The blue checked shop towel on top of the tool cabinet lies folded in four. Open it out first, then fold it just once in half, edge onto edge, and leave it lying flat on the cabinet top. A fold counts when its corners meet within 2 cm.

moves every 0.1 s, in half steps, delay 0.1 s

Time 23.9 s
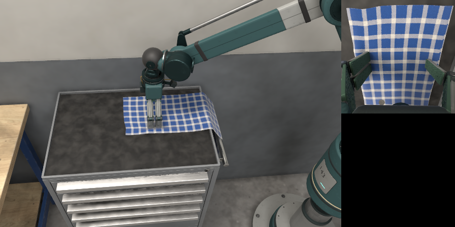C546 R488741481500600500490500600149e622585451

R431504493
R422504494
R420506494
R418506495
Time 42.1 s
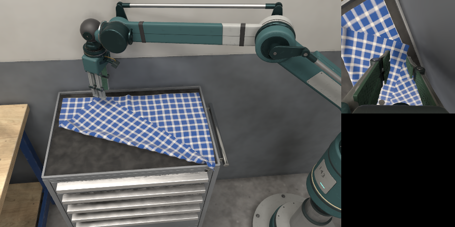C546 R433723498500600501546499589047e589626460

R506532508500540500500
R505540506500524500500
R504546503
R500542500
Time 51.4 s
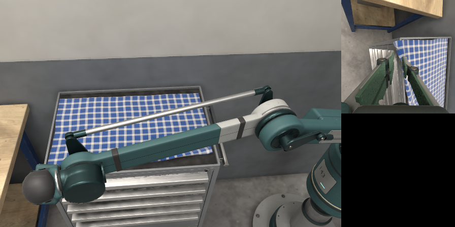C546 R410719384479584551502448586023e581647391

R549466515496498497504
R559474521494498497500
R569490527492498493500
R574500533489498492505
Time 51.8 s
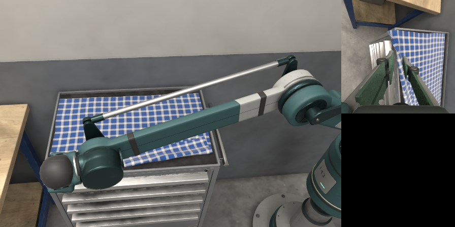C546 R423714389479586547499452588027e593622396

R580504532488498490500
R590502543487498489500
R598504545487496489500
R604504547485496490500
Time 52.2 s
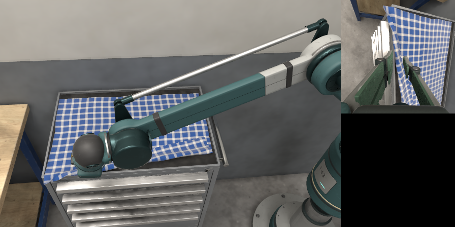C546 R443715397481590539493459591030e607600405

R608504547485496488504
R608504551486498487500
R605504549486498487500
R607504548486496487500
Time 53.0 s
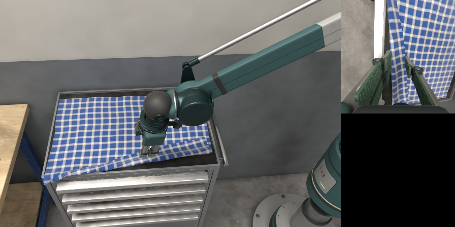C546 R491717419488598519482480596039e641572422

R607506550486496487504
R606504551486496487500
R602504548489496488500
R596504545490496489500
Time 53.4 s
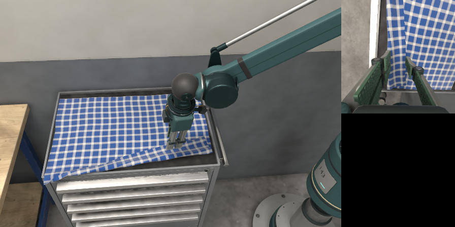C546 R512718429493599509478489597043e653565427

R586504538490496489504
R572502534492496489500
R558502528493498490500
R548502522495498494500
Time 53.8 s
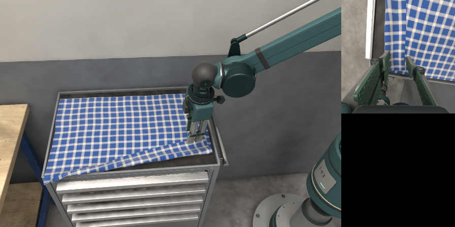C546 R530719437497600502474497597047e665560432

R529502516497498495500
R510500506
hold
hold
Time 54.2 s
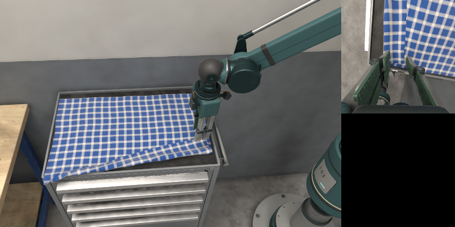C546 R536719439499600500473500596047e669559433

R506526508504496498505
R513552516504492498500
R509562513502494499500
R505558509502498499500
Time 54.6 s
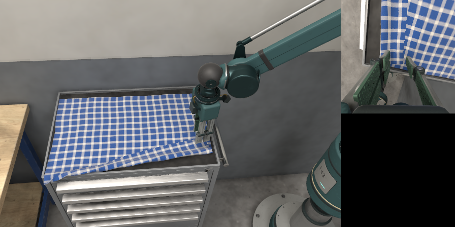C546 R537728442500600501470499595051e664561434

R502548504
R501534502
R500518500
hold
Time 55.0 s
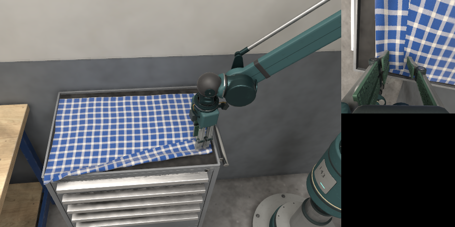C546 R538736442500600502470498595052e658563434

hold
hold
hold
R499502498501498502487
R499502498502498504474
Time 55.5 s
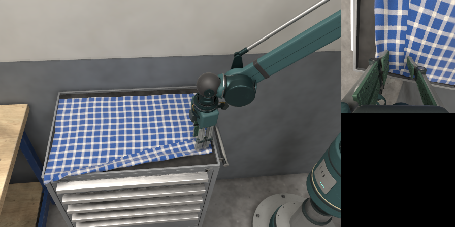C546 R538736442501600502469499595052e658563434

R502502495
R502504490501500502461
R502504487
R504502486500500500490
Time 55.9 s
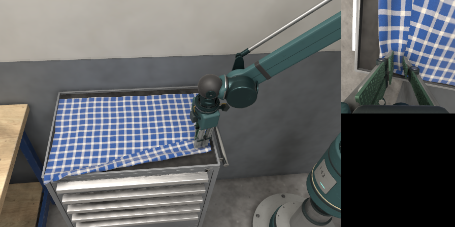C546 R538736441499600502469498595016e659563433

R506502486498500501493
R506502486498500501493
R506500486500500500493
R503502485500500500492
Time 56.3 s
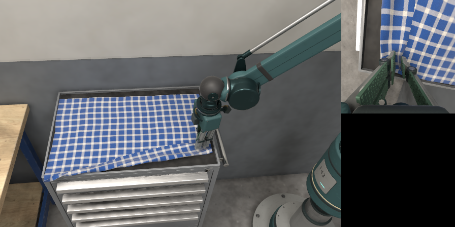C546 R539736437499600502469498595009e660562432

R502502490500500500495
R502500495
hold
hold
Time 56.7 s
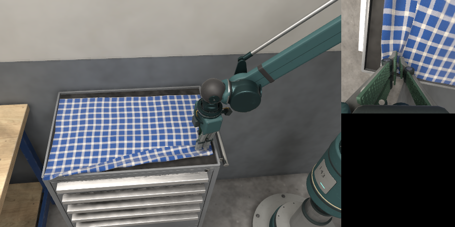C546 R540736436499600502469498595006e660562432

hold
hold
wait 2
R501484497
R502468495
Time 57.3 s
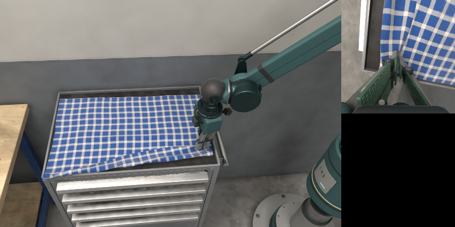C546 R540736436499600502469498595002e661562432

R502462495
R500466496
R503478496
hold
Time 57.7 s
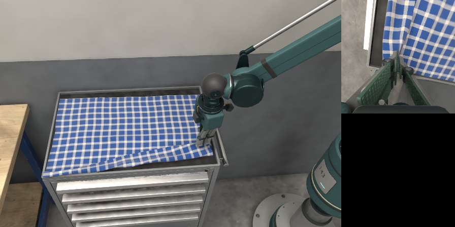C546 R540729435499600502469498595002e666560431

hold
hold
hold
R493484483507504501500
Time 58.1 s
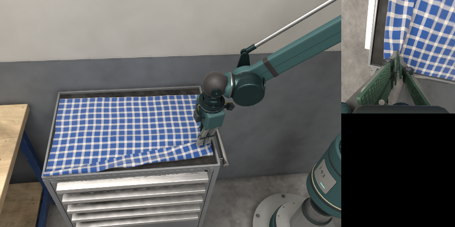C546 R540728434499600502469498595002e667560431

R489468463517508502500
R494472446528510506500
R501488441533512507500
R505500436533512507500
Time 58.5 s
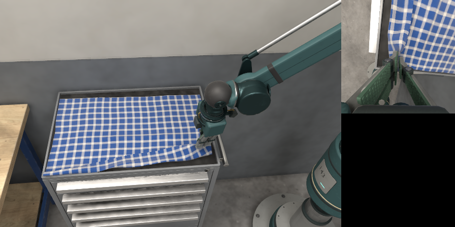C546 R539723424497598520476479595002e669559425

R508508437533512507500
R513516439533512507500
R516524440532512506500
R518532448529512503500
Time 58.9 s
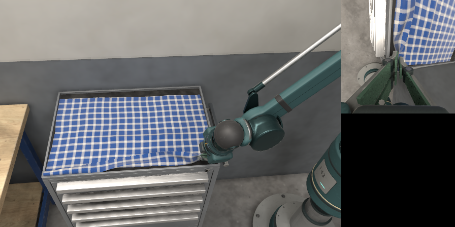C546 R542726411494589545487454588002e662562414

R520534456523510501500
R516534471514506501500
R514528484506504499500
R507516496
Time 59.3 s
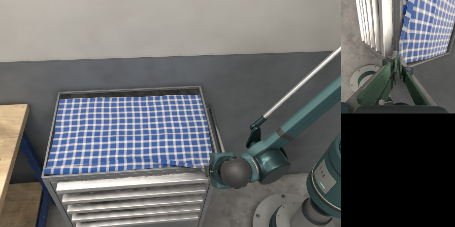C546 R545733404494582557493443582002e654567405

R502504499
hold
hold
R500500500
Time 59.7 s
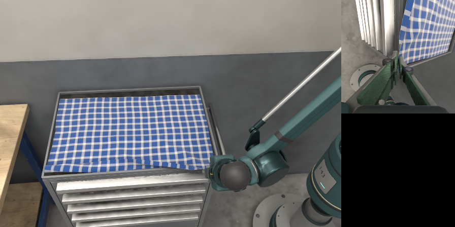C546 R546734404495582556492443582002e654567405

hold
hold
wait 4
R500500500501500502521
hold
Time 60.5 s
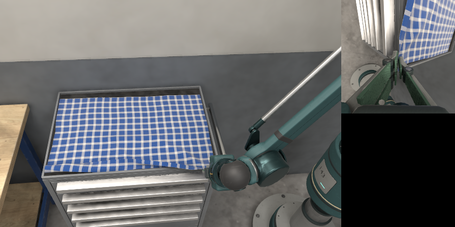C546 R546734404495582556493443582002e654567406

hold
hold
hold
hold
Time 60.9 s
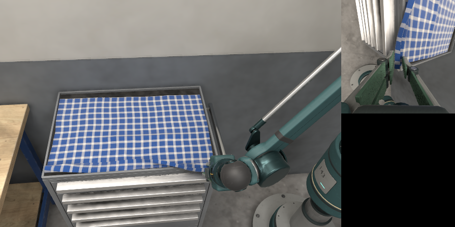C546 R546734404495582557493443582023e654567405

hold
hold
R500506496
R502514490
R501514481
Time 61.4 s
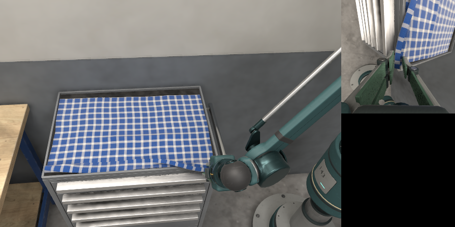C546 R546735403495582557493443582023e653568405

R504510473499500498500
R504504469
R504496469
R510474477
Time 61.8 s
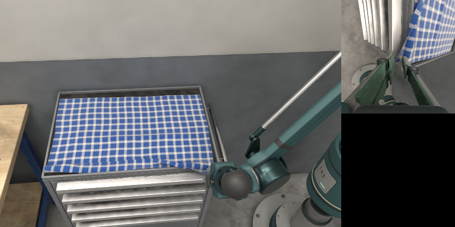C546 R546736397495582557492443582023e652569402

R514450488500500500500
R518430495
R511422499499498498509
R481432510493488495500
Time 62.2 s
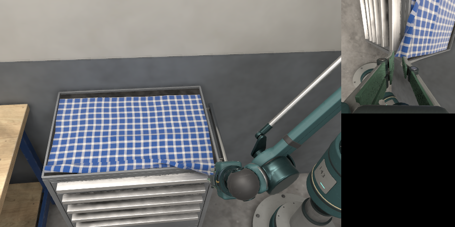C546 R549724394495582556492443582023e663563406

R441454522485476492519
R409478532481470490500
R389494538480466488530
R379504541478464489500
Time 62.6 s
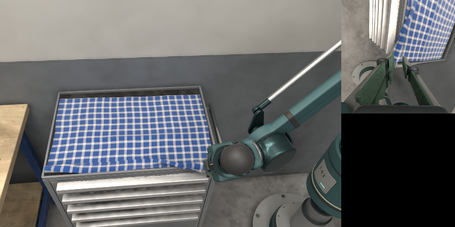C546 R535715399493589545473455585040e662563412

R380504543477464492514
R379504541476464492500
R379504541476462492510
R380504543477462494500
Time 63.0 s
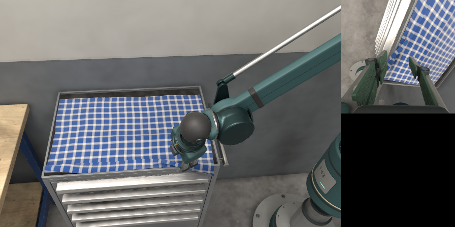C546 R512716406494595529450472582064e651567416

R380504543478464493511
R379504541477464492500
R378504539477464492508
R378508535481462494500
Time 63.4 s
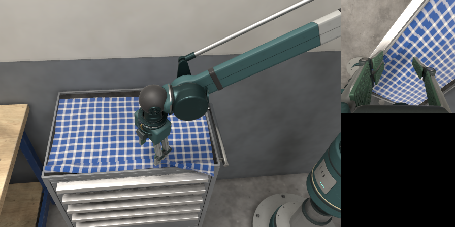C546 R486717415498599511428491569085e632577422

R377514528486462499504
R376518522492460502500
R376520518498460505504
R381522511499462507500
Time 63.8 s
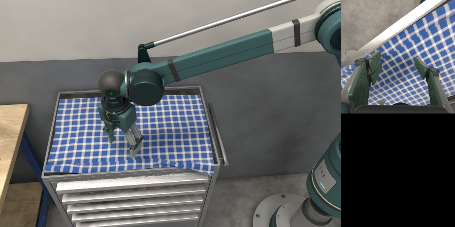C546 R456719422503600500409503541100e605600427

R387522509499462507504
R396520509499466507500
R405518509499468507500
R412516508499470507503
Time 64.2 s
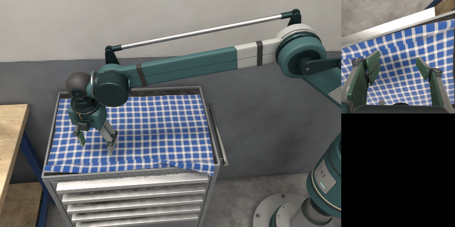C546 R435723424503600500402503518105e591617428

R420516506501474506500
R429516506501478506500
R439514505499482507500
R451512505498484505500
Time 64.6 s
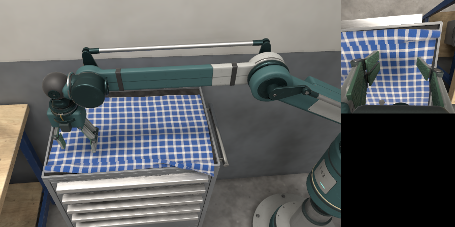C546 R418725425503600500400503498108e577642428

R472506503
R489506501500498504503
R498500501500500504503
R498502501501500502503
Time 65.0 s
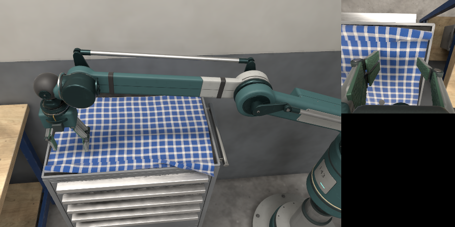C546 R411727425501600500400501491108e572655428

R500500500501500502503
hold
hold
hold
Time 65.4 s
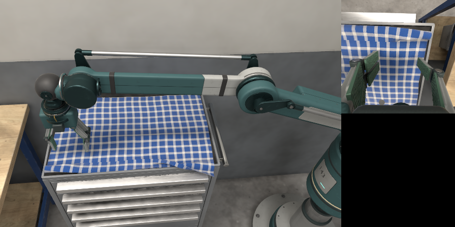C546 R411727425500600500400500491111e573654428

hold
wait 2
R512498493500524500489
R525498487500550500479
R530496484500558500500
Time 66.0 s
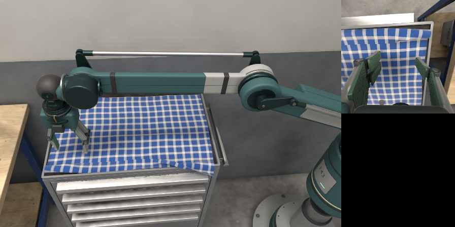C546 R414727424500600500400500510090e576646428

R527496483500558500490
R529494482500558500500
R529496482502556499489
R528498485501556497500
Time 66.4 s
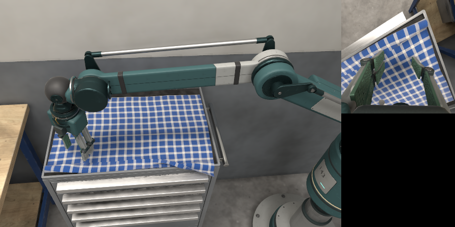C546 R420726421499600501412499547076e580635426

R530496484499558498490
R528496485499558498500
R527498483501556497490
R524500485501556497500
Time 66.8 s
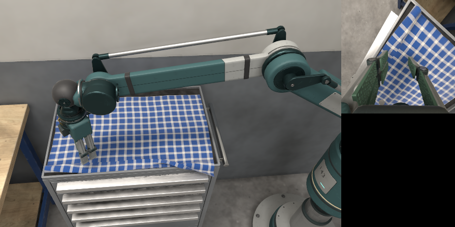C546 R427726417499600501446499584049e586624424

R525500487500558500490
R521504489500558500500
R517508489499552498500
R517526489499532498500
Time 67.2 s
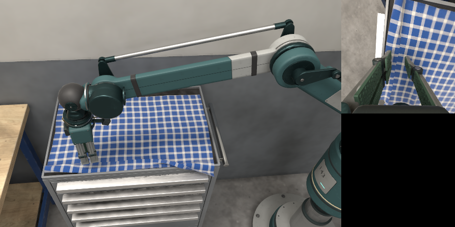C546 R431727414499600501486499599039e590619423

R518544491
R511544494
R504534498
R500520500
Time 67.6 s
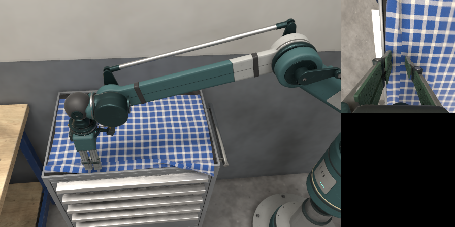C546 R434735413499600501491499600039e590619422

hold
hold
hold
hold
R500500500502500499500
